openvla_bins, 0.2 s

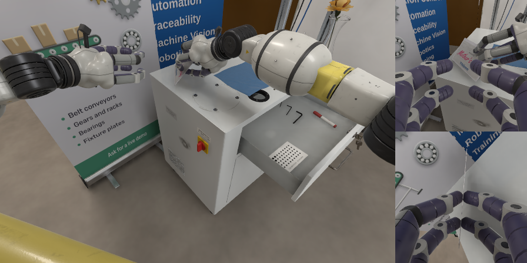R -49 -307 934, -54 -7 84, 78 33 53, 0, tips 29 -7 234, 29 15 234, -29 10 234, -29 -12 234. L -235 -253 751, 46 -37 81, 88 34 -34, 32, tips 29 29 235, 29 -28 235, -29 -28 235, -29 29 235. Camera 1402, 0 -70 -71

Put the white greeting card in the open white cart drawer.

128 117 117 128 128 128 0 128 128 128 128 128 128 128 128 128 128 128 128 128 128 128 128 128 128 40 128 128 128 128 128 128 128 128 128 128 128 128
